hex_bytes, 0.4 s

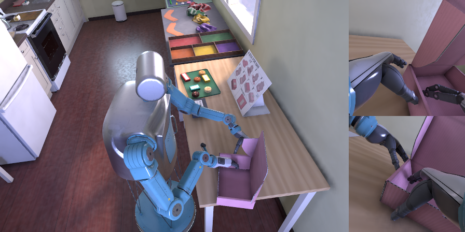R 183 1135 735, 19 94 29, 98 -14 -17, 96, tips 15 -12 123, 20 108 123, 5 106 126. L 292 1099 771, -21 52 -83, -98 -14 17, 96, tips 5 7 123, 21 -106 124, 4 -106 125. Base. Camera 1166, -6 70 71, 100 9 0

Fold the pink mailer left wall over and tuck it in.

90F78489D90C7FE84B00680D7F78018087F47FF8008008008008008008008008000008828377F1800800800800800800800800800
